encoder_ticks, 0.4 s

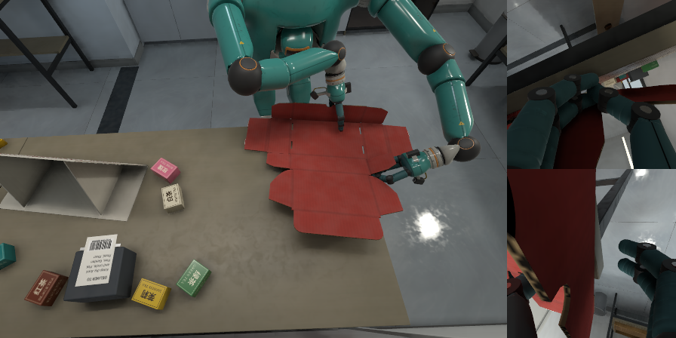R joints 107 25 -84 117 -126 84 129, 389 100 805, 38 18 -91, -92 22 -34, 60, tips 0 -40 145, 12 37 147, -12 38 147. L joints 80 47 -52 47 -44 75 -32, 625 125 813, -5 -89 -45, 87 -26 42, 0, tips 0 4 143, 12 -1 145, -12 1 145. Torso joints 399. Base. Camera 938 -271 1491, -51 5 -86, 16 99 -4
3264,2331,1087,3378,617,3001,3520,60,0,-40,145,12,37,147,-12,38,147,2963,2578,1454,2579,1552,2906,1678,0,0,4,143,12,-1,145,-12,1,145,399,0,0,2048

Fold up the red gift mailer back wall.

3255,2334,1086,3365,629,2980,3502,46,0,-33,146,12,37,147,-12,39,146,2981,2575,1468,2573,1529,2947,1541,0,0,-12,134,12,11,138,-12,11,139,398,0,0,2048
